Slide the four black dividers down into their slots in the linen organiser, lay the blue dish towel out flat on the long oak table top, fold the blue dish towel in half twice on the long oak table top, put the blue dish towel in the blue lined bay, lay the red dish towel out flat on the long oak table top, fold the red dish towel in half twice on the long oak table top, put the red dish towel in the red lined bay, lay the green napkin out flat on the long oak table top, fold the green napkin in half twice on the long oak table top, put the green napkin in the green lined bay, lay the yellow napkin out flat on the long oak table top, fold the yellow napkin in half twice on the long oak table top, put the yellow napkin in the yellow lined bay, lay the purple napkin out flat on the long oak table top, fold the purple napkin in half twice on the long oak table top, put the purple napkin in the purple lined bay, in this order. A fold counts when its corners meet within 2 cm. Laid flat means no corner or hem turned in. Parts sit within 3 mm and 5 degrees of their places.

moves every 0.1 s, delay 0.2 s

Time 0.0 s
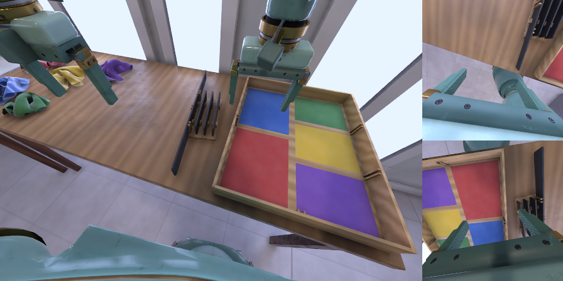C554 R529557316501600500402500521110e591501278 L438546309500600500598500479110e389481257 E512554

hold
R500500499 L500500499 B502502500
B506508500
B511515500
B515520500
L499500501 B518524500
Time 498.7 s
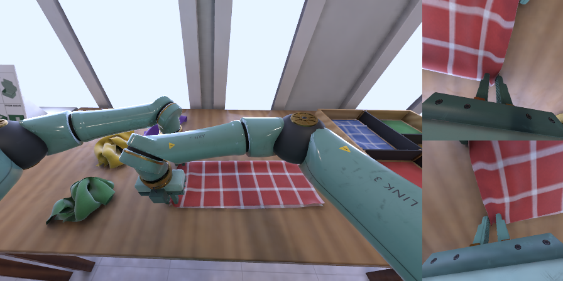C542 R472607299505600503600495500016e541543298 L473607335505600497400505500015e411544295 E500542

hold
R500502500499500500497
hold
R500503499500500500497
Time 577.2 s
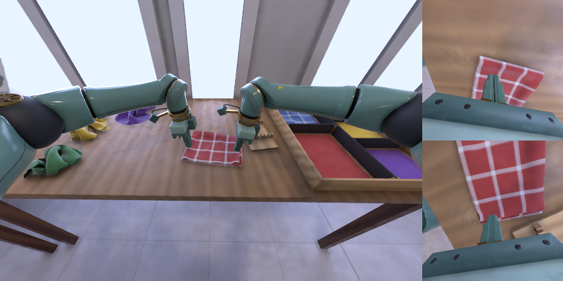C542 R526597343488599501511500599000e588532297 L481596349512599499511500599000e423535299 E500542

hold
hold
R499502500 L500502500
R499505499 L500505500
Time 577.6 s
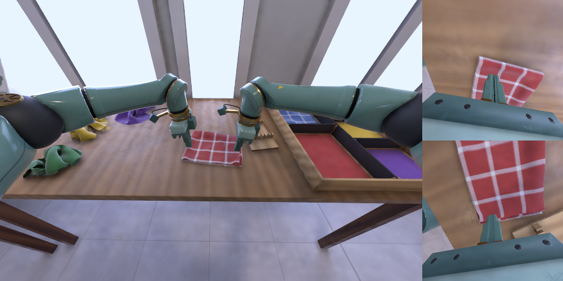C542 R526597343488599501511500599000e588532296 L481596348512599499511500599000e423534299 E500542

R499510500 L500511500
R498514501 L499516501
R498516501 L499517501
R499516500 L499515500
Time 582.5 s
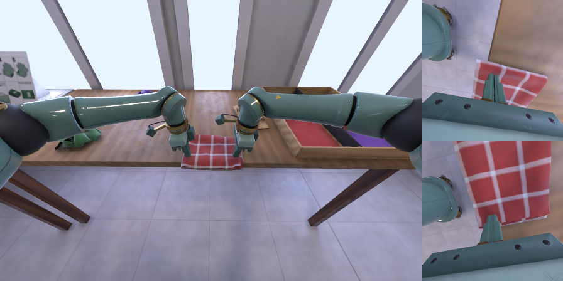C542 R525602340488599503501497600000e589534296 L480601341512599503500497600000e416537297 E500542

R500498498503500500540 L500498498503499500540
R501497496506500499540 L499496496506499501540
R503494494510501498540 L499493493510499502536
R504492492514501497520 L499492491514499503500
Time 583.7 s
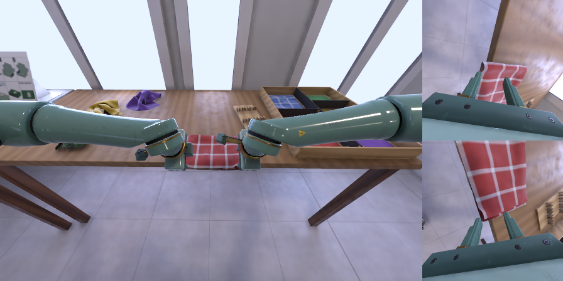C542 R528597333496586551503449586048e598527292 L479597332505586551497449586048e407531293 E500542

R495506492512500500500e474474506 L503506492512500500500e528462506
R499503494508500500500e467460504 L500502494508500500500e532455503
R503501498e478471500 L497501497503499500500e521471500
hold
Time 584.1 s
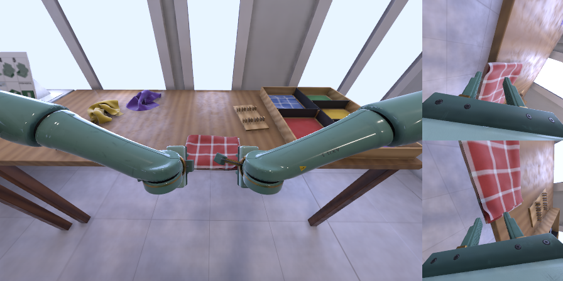C542 R526600329496573568503432573048e592524293 L479600329505573568497432573048e413525294 E500542

hold
hold
R500501501 L500502502
R501503503e497499501 L500504504e503500501
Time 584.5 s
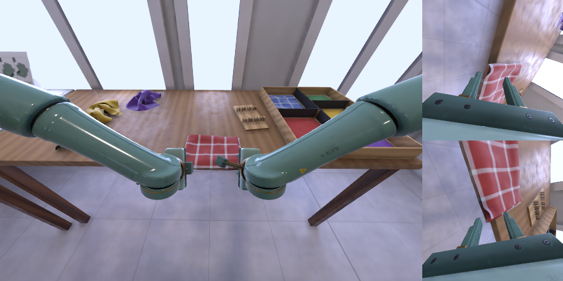C542 R527601329496572569504431572048e586516293 L479600329504572569497431572048e419517294 E500542

R501506506e494498502 L500506507e505501501
R501508508e492499502 L500508510e505503502
R500509508e492501503 L501509510e505505502
R500510508e492502503 L501510509e506505503
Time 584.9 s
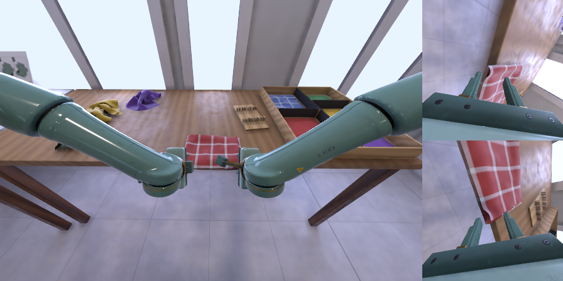C542 R527602331496572569504431572048e585516293 L479602331504572569497431572048e420518294 E500542

R500507506e492501502 L501507507e505503502
R501505503e494499501 L500505505
Re496500501
R500500500
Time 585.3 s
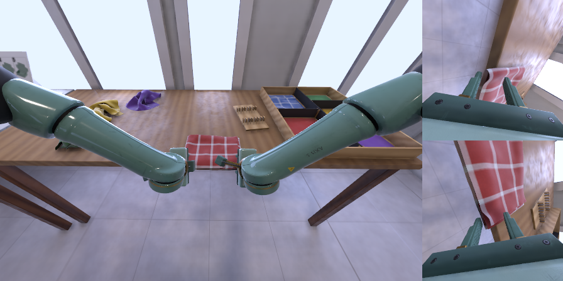C542 R528607335496572569504431572048e582517295 L479607335504572569496431572048e422520296 E500542

hold
hold
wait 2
R500500499500500500497 L500499499500500500497
R500500499500500500496 L500499499500500500508
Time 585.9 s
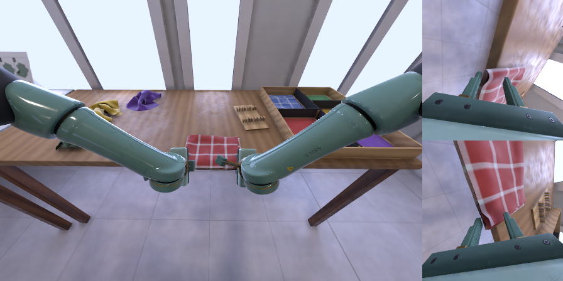C542 R528607335496572569504431572048e581516295 L479607336504572569497431572048e422520296 E500542

R500499499500500499497 L500500500500500500508
hold
R500499500500500500497 L500499499500500500508
L501499499
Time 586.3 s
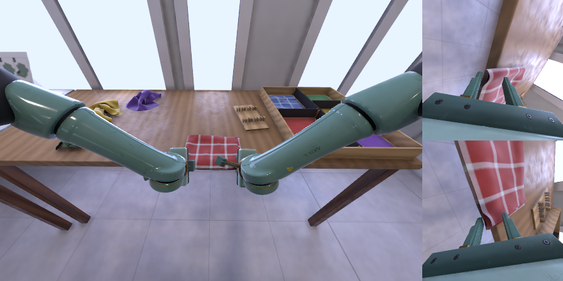C542 R528607335497572569503431572042e581516295 L479607336504572569497431572044e422520296 E500542

R500500500500500500497 L501499500501500500497
L500500500
R500499499500500500497 L499500499500500500497
hold
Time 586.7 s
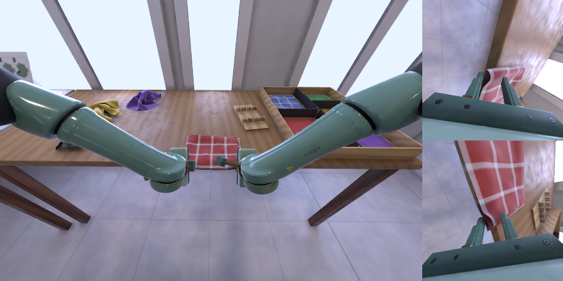C542 R528607335497572569503431573036e581516295 L479607336504572570497431572040e422520296 E500542

R500499499501500500497 L500499499500500500497
hold
R500500500500500500497 L500499500500500500497
hold
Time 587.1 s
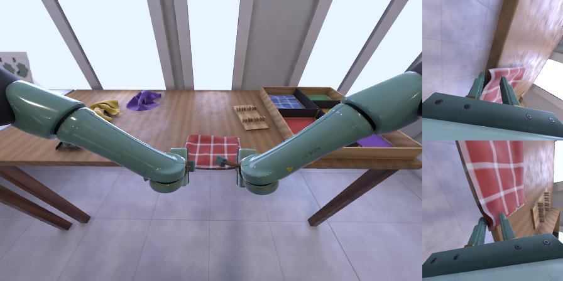C542 R528607335497572569503431572030e581516295 L479607336504572569497431572034e422520296 E500542

R500499499500500500497 L500499500500500500497
hold
R500499500500500500497 L500499499500500500497
hold
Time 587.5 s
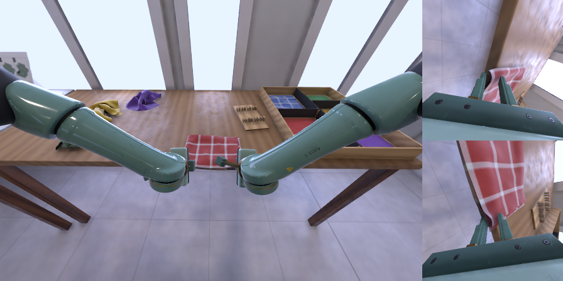C542 R528607335497572569503431572024e581516295 L479607336504572569497431572028e422520296 E500542

R500500499500500500497 L500500499500500500497
R500500499
R500500499500500500497 L500500500500500500497
L500499500
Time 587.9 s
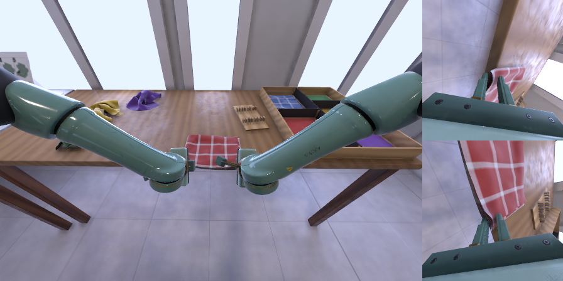C542 R528607335497572569503431572018e581516295 L479607336504572569497431572022e422520296 E500542

R500499500500500500497 L500499499500500500497
hold
R500499499500500500497 L500499500500500500497
hold
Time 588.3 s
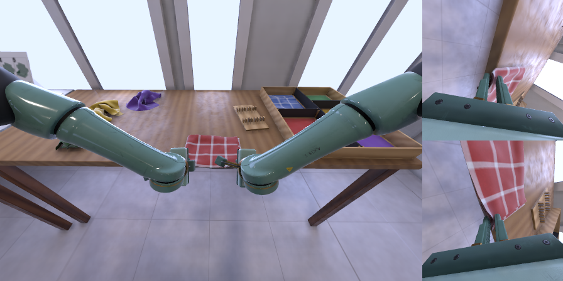C542 R528607335497572569503431572012e581516295 L479607336504572569497431572016e422520296 E500542

R500500500500500500497 L500500500500500500497
R500500500 L500500499
L500500499500500500497
hold
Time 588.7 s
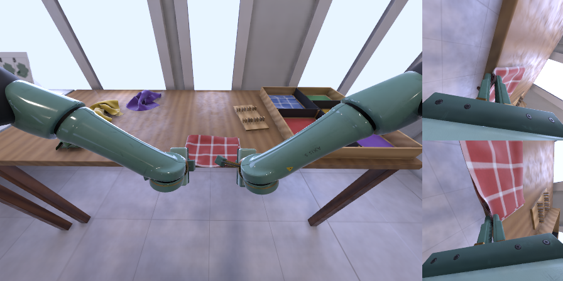C542 R528607335497572569503431572005e581516295 L479607336504572569497431572011e422520296 E500542

hold
R500501499499500500508
hold
hold
hold
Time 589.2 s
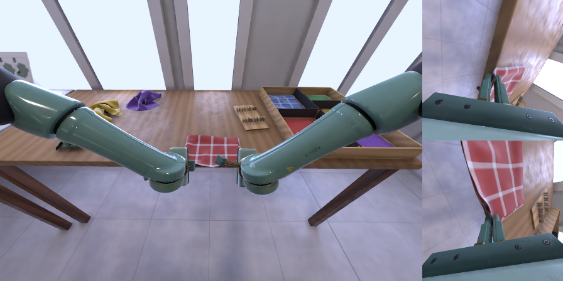C542 R528607335497572569503431572006e581516295 L479607336504572570497430572009e422520296 E500542

hold
hold
R500501500500500500490
hold
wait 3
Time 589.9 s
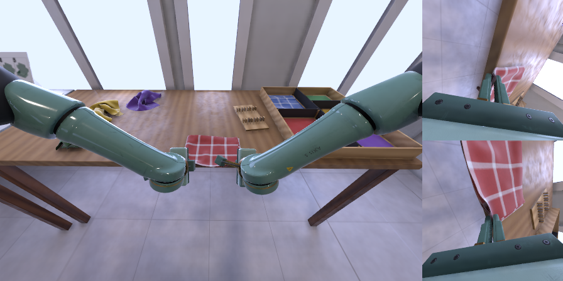C542 R527607335497572570504430572005e581516295 L479607336504572570497430572009e422520296 E500542

hold
R500498500498500500500 L500497500499500500500
R500493500497500500500 L500491500498500500500
R500484501496500500500 L500482500496500500500
R500475503495500500500 L500474501494500500500
R501471504492500500500 L500471503492501500495
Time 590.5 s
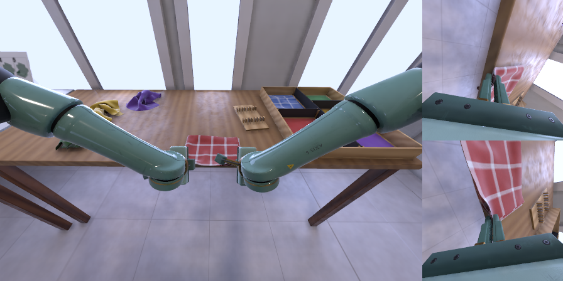C542 R528605335497573568503432573004e582515294 L479605336504573569497431573007e421519295 E500542

R501471506490500500500 L501470504490501500500
R501471507489499500500 L501471505489500500500
R500470507488499500500 L500471506488500500500
R500470506487500500500 L500470506487501500500
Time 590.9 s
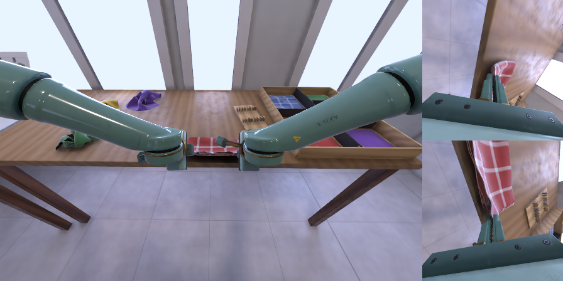C542 R528594337497580559503441580004e586506289 L479593337504580560497440580005e417510291 E500542

R500471506487500500500 L500470505487501500500
R500471506487499500500 L500471505486500500500
R499471505485499500500 L501472506485500500500
R499471505485499500500 L500473505485501500500
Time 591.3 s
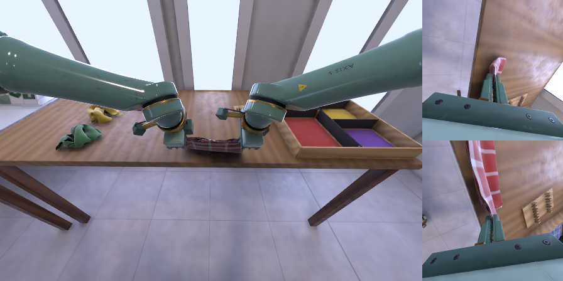C542 R528581340496590544503456590004e588500285 L479580340505590544498456590005e416504288 E500542

R498472505485499500500 L499472505485501500500
R499471504485499500500 L499470504486501500500
R500471503486499500500 L500469504487501500500
R500471502488499500500 L500470503488501500500
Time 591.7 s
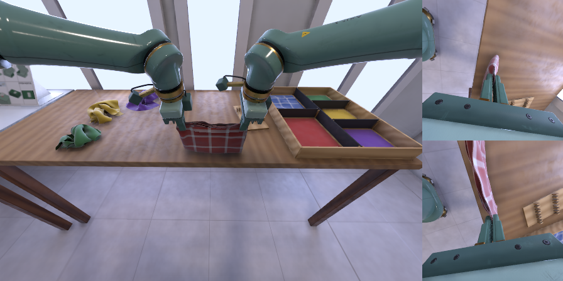C542 R527568343495597523502477597004e585498285 L479568342505597523499477597005e419502287 E500542

R500473501490499499500 L500472502489501501500
R500479501492500499500 L500479501492501501500
R500487501495500500500 L500487500495500500500
R500494500 L500494500
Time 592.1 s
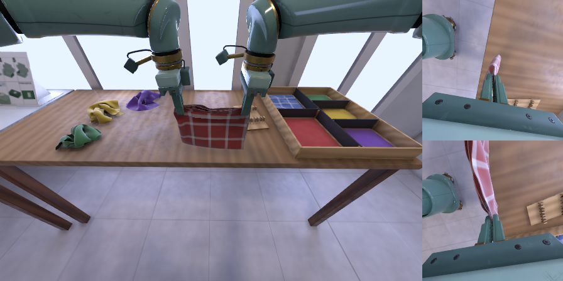C542 R527556344495600504500496600004e577497286 L479555344505600504500496600004e427499288 E500542

hold
L500499499
hold
hold
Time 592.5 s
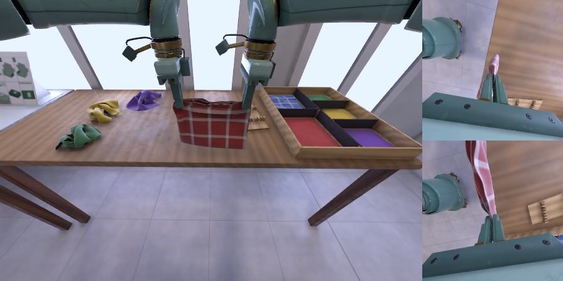C542 R527552344495600500500500600004e574497287 L479551344505600500500500600004e430499288 E500542

hold
R501499499
hold
hold
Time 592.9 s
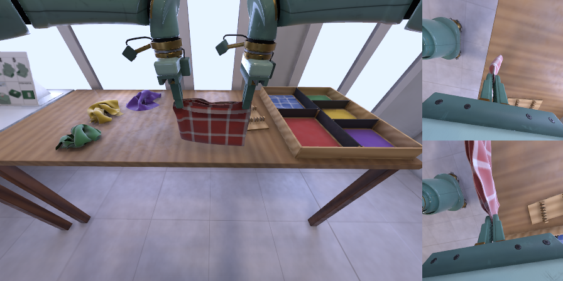C542 R527553344495600500500500600004e575497287 L479551344505600500500500600004e430498288 E500542

hold
hold
hold
hold
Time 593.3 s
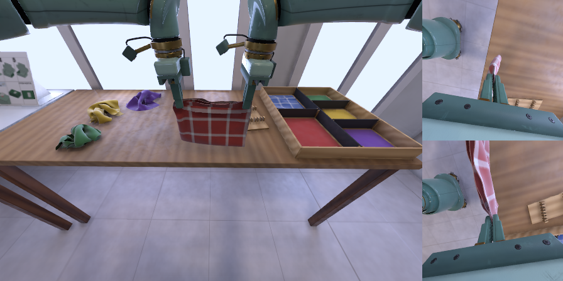C542 R527552344495600500500500600004e575496287 L479551344505600500500500600004e430498288 E500542

hold
hold
R497498497500501500500 L497498500499502500500
R493497495500503500500 L493497501499503500500
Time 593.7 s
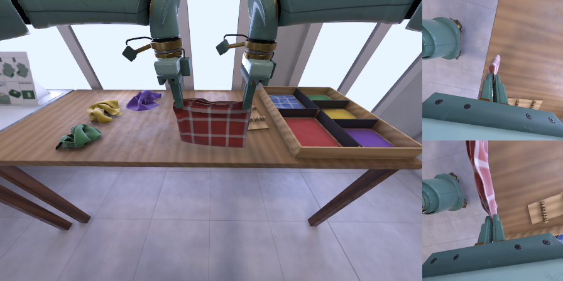C542 R527552344495600500500500600004e575496287 L479551344505600500500500600004e430498288 E500542

R486496493499506500500 L487495503500505500500
R480494491499508500500 L482494505500508500500
R477493490500509500500 L479493506500510500500
R476493490500509500500 L478493505500510500500
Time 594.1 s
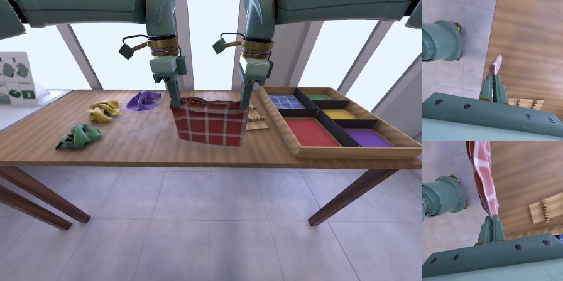C542 R524552343495600500505501600004e573496286 L476550345505600500505500600004e429498288 E500542

R476493490500509500500 L479493505500509501500
R478493491500509500500 L480494505500508501500
R484494493500507500500 L485495503500507500500
R489496495500504501500 L491497502500505500500
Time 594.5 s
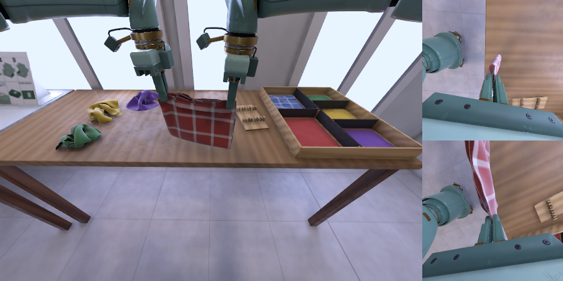C542 R514549339495600500519501598004e567494286 L467548348505600499519500598004e426498287 E500542

R495498497500502501500 L496499501
R499500499500501500500e497497498
Re497497498 L500499499
hold
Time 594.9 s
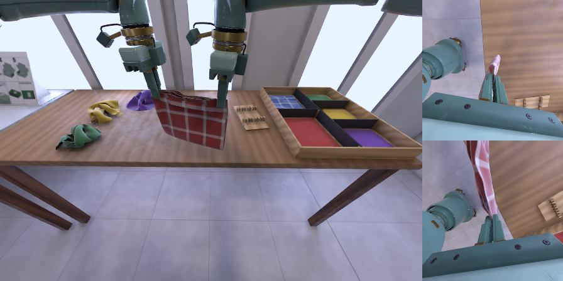C542 R509547337495600501526501597004e564493285 L462547349505600499526500597004e425498287 E500542

hold
R501499499
hold
L501499499
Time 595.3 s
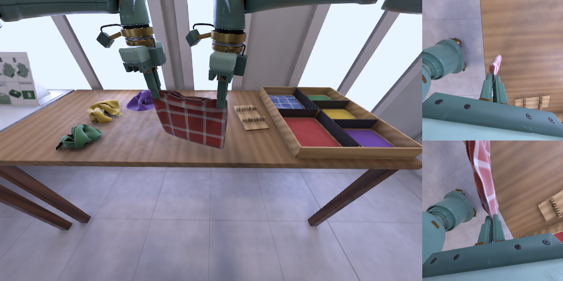C542 R509548337495600501526501597004e563492285 L462547349505600499526500597004e425498287 E500542

hold
hold
hold
hold
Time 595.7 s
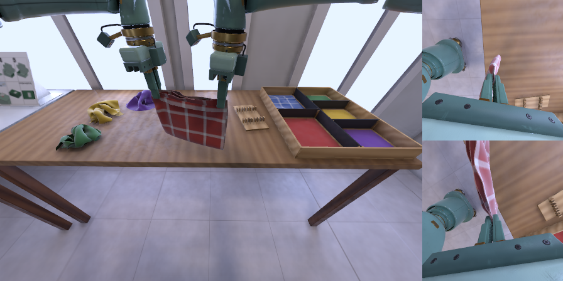C542 R509547337495600501526501597004e563492285 L463547349505600499526500597004e425498287 E500542

hold
B501498500
B502496499
B504495498
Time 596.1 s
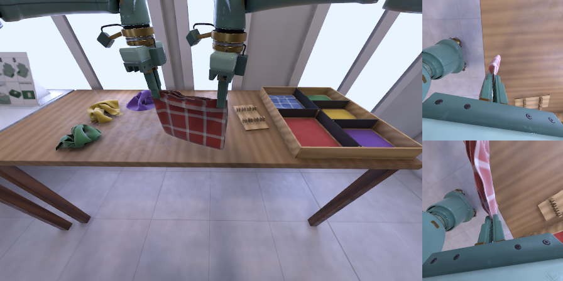C542 R509547337495600501526501597004e563492285 L463547349505600499526500597004e425498287 E500542

B505494498
B506492498
B507490498
B508489497
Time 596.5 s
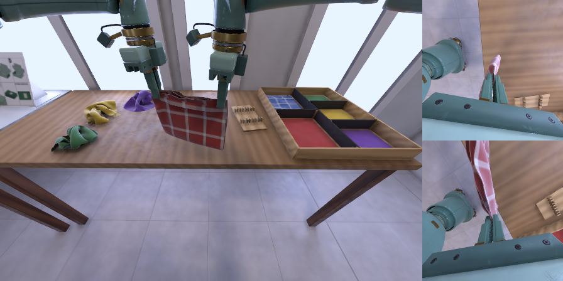C542 R509548337495600501526501597004e563492285 L463547349505600499526500597004e425498287 E500542

B509487497
B510486497
B510485496
B511483496
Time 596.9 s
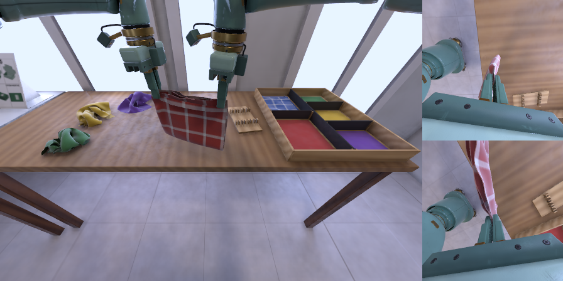C542 R509547337495600501526501597004e562492284 L463547349505600499526500597004e424498287 E500542

B513482496
B514481495
B514480495
B515479495
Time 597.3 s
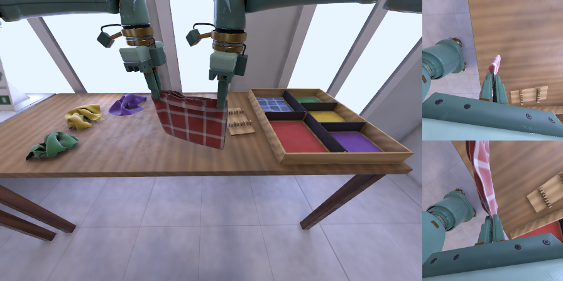C542 R509547337495600501526501597004e562492284 L463547349505600499526500597004e424498286 E500542

B516477494
B516476494
B517476494
B517475494
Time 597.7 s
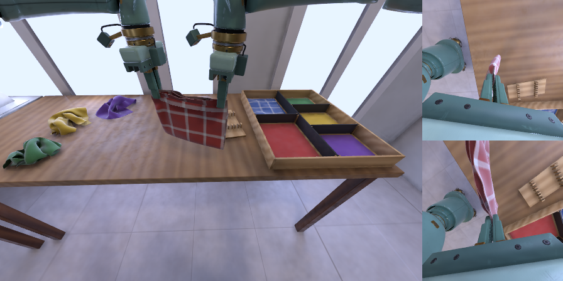C542 R509547337495600501526501597004e562492284 L463547349505600499526500597004e424498286 E500542

B518474494
B518474493
B519473493
B519473493
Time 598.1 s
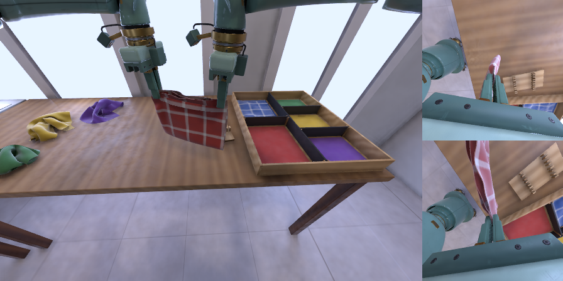C542 R509547337495600501526501597004e561492284 L463547349505600499526500597004e423498286 E500542

L500499499 B519473493
B519472493
B520472493
B520472493
